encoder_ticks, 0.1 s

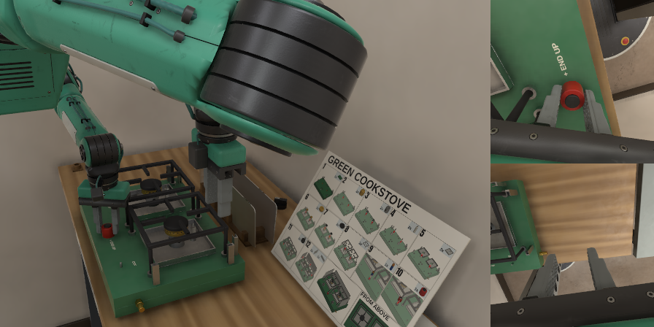R joints 79 71 -109 141 -116 75 -105, 332 -283 322, 0 0 -100, -1 -100 0, 40. L joints 21 35 -89 118 22 -84 -35, 217 99 82, -2 0 -100, -85 52 2, 29. Torso joints 926. Base. Camera 32 -901 717, 45 79 -42, 87 -48 3
2950,2852,813,3657,734,2906,854,40,2283,2447,1037,3392,2303,1092,1653,29,926,0,0,2048

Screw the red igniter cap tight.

2950,2852,813,3658,734,2906,855,40,2328,2444,985,3392,2319,1102,1517,23,926,0,0,2048
